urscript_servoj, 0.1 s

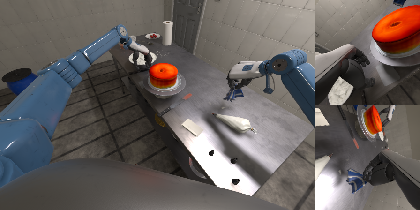R joints 48 47 -35 104 62 -74 -38, 806 -297 172, 40 -24 -89, 41 91 -6, 0, tips 21 58 177, 29 77 179, 5 74 179, -18 70 172, -39 73 155. L joints 75 37 -64 54 95 -67 -44, 948 331 132, 0 0 -100, -61 79 0, 60, tips 21 -26 176, 30 -107 178, 6 -107 178, -18 -108 173, -40 -111 155. Torso joints 382. Camera 136 18 653, 65 16 -75, 23 -97 0
servoj([0.8427, 0.8157, -0.6164, 1.8203, 1.0800, -1.2882, -0.6588]) # right
rq_move(255) # right
set_thumb([0.021, 0.058, 0.177]) # right
set_index([0.029, 0.077, 0.179]) # right
set_middle([0.005, 0.074, 0.179]) # right
set_ring([-0.018, 0.070, 0.172]) # right
set_little([-0.039, 0.073, 0.155]) # right
servoj([1.3075, 0.6410, -1.1249, 0.9343, 1.6576, -1.1695, -0.7592]) # left
rq_move(142) # left
set_thumb([0.021, -0.026, 0.176]) # left
set_index([0.030, -0.107, 0.178]) # left
set_middle([0.006, -0.107, 0.178]) # left
set_ring([-0.018, -0.108, 0.173]) # left
set_little([-0.040, -0.111, 0.155]) # left
set_torso([0.382])

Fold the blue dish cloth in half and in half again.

servoj([0.8878, 0.7819, -0.6711, 1.7938, 1.0344, -1.3618, -0.6448]) # right
set_thumb([0.024, 0.086, 0.167]) # right
set_index([0.028, 0.061, 0.173]) # right
set_middle([0.006, 0.065, 0.174]) # right
set_ring([-0.018, 0.071, 0.172]) # right
set_thumb([0.021, -0.025, 0.176]) # left
set_middle([0.006, -0.107, 0.179]) # left
